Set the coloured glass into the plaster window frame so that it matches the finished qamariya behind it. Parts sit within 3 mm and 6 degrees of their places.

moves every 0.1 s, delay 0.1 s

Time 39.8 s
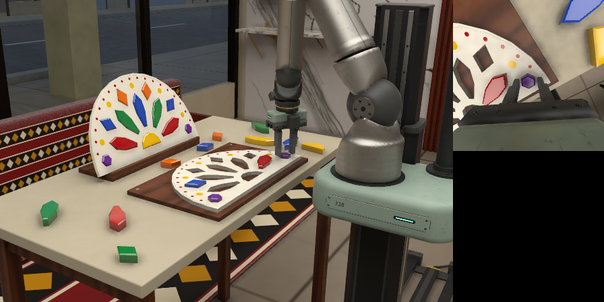C518 R542618613495600498587506550037e546484565

R516487518500494500500
R524490528500492500500
R531495536500490500500
R535499539500489500500
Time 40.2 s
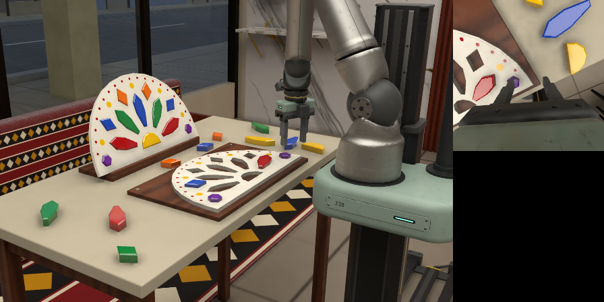C518 R552614623495600497580506560060e552484570

R535503540500489500500
R533506537500489499500
R527510530500491499500
R520512521500494500500
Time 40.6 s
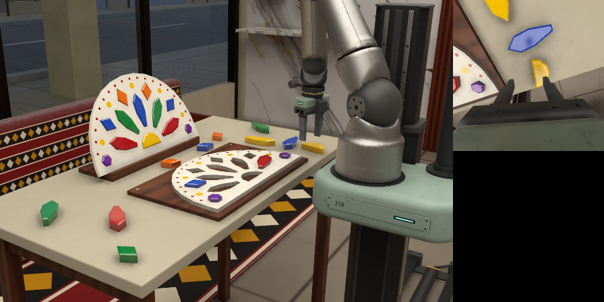C518 R566616638496600496570506572060e557490583

R511510512501497500500
R505507505501499500500
R501504501
hold
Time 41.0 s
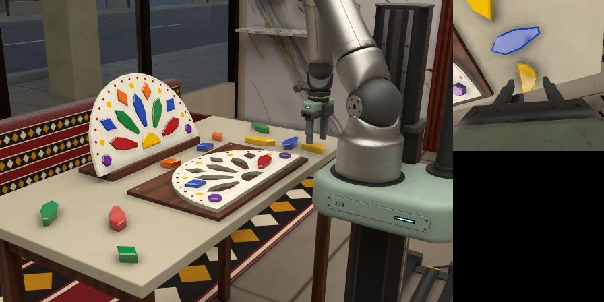C518 R569620641496600496568506573060e559492587

hold
R499504500500498500500
R499508500500497500500
R499510501
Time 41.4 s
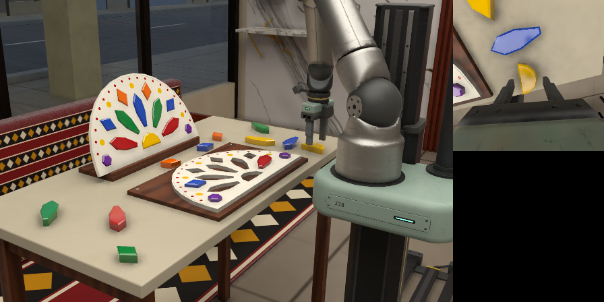C518 R569622641496600496566506575060e559493588

R499509500
R500506500
R500502500
hold
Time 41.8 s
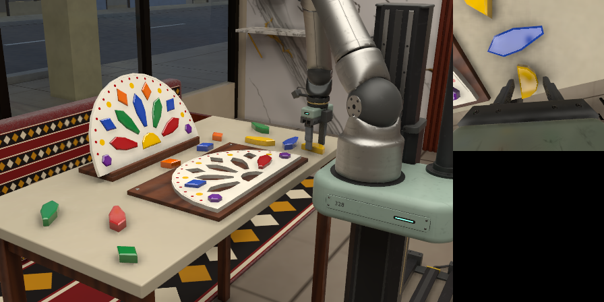C518 R569624641496600496566506575060e559495590

R500500500500500500471
hold
R500500500
hold
R500499500
R500490500500500500490
